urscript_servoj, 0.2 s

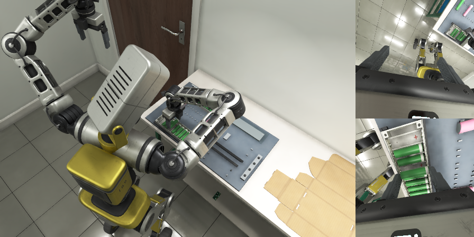R joints 108 22 -118 110 -81 65 9, 376 -58 61, 0 0 -100, 96 -28 0, 64. L joints 163 44 -126 85 -44 115 -145, 343 283 448, 0 0 -100, 0 -100 0, 110. Torso joints 377. Base. Camera -281 -384 1076, 54 25 -80, 44 -90 2
servoj([1.8848, 0.3780, -2.0611, 1.9261, -1.4064, 1.1306, 0.1511]) # right
rq_move(107) # right
servoj([2.8409, 0.7729, -2.1923, 1.4885, -0.7675, 2.0091, -2.5251]) # left
rq_move(0) # left
set_torso([0.377])
set_base([0.000, 0.000, 0.0000])

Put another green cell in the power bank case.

servoj([1.8771, 0.3742, -2.0643, 1.9288, -1.4143, 1.1241, 0.1587]) # right
rq_move(130) # right
